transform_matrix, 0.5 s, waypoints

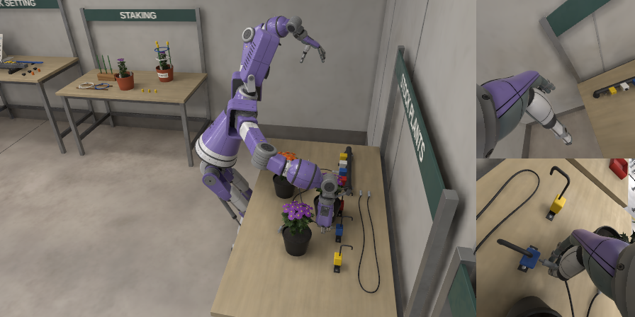R 415 -601 62, 11 39 -91, -31 -86 -41, 8, tips 16 35 124, 25 58 126, 6 59 124, -10 43 56. L 431 223 526, 0 0 -100, -100 0 0, 96, tips 15 12 123, 21 -106 124, 4 -106 125, -13 -107 122. Base. Camera 134 -1840 1231, -6 84 -54, 100 4 -5
right matrix: 0.946 -0.306 0.111 0.415 -0.324 -0.860 0.395 -0.601 -0.025 -0.410 -0.912 0.062; gripper: 0.008; thumb: 0.016 0.035 0.124; index: 0.025 0.058 0.126; middle: 0.006 0.059 0.124; ring: -0.010 0.043 0.056
left matrix: 0.000 -1.000 0.000 0.431 -1.000 0.000 0.000 0.223 0.000 0.000 -1.000 0.526; gripper: 0.096; thumb: 0.015 0.012 0.123; index: 0.021 -0.106 0.124; middle: 0.004 -0.106 0.125; ring: -0.013 -0.107 0.122
base: 0.000 0.000 0.000

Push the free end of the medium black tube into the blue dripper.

right matrix: 0.946 -0.305 0.113 0.414 -0.324 -0.860 0.395 -0.599 -0.023 -0.410 -0.912 0.048; gripper: 0.000; thumb: 0.018 0.050 0.119; index: 0.022 0.049 0.123; middle: 0.005 0.053 0.122
